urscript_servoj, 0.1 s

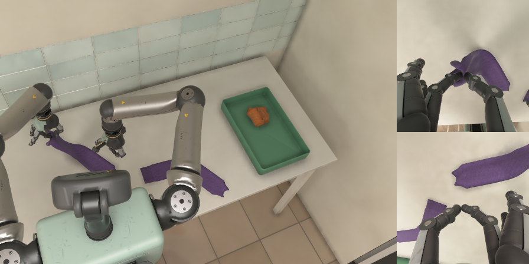R joints 105 32 -113 109 -71 7 140, 493 -144 945, 0 2 -100, 90 43 1, 0, tips 0 -12 143, 23 85 142, 0 4 145, -23 85 142. L joints 101 5 -119 59 -71 23 -133, 652 75 951, 0 1 -100, -15 -99 -1, 0, tips 0 10 145, 23 -78 145, 0 -7 147, -23 -83 143. Torso joints 761. Base. Camera -300 -5 2364, 46 -30 -84, -39 -91 11
servoj([1.8267, 0.5527, -1.9775, 1.9018, -1.2306, 0.1210, 2.4493]) # right
rq_move(255) # right
set_thumb([0.000, -0.012, 0.143]) # right
set_index([0.023, 0.085, 0.142]) # right
set_middle([0.000, 0.004, 0.145]) # right
set_ring([-0.023, 0.085, 0.142]) # right
servoj([1.7622, 0.0853, -2.0726, 1.0263, -1.2431, 0.4012, -2.3270]) # left
rq_move(255) # left
set_thumb([0.000, 0.010, 0.145]) # left
set_index([0.023, -0.078, 0.145]) # left
set_middle([0.000, -0.007, 0.147]) # left
set_ring([-0.023, -0.083, 0.143]) # left
set_torso([0.761])
set_base([0.000, 0.000, 0.0000])

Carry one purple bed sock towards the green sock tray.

servoj([1.7839, 0.4929, -1.9847, 1.8658, -1.2125, 0.0943, 2.4301]) # right
rq_move(193) # right
set_thumb([0.000, -0.027, 0.144]) # right
set_index([0.023, 0.098, 0.133]) # right
set_middle([0.000, 0.025, 0.147]) # right
set_ring([-0.023, 0.098, 0.133]) # right
servoj([1.7616, 0.0850, -2.0732, 1.0242, -1.2428, 0.4023, -2.3283]) # left
set_thumb([0.000, -0.018, 0.127]) # left
set_middle([0.000, 0.035, 0.115]) # left
set_ring([-0.023, -0.088, 0.140]) # left
set_base([0.000, 0.000, 0.0003])
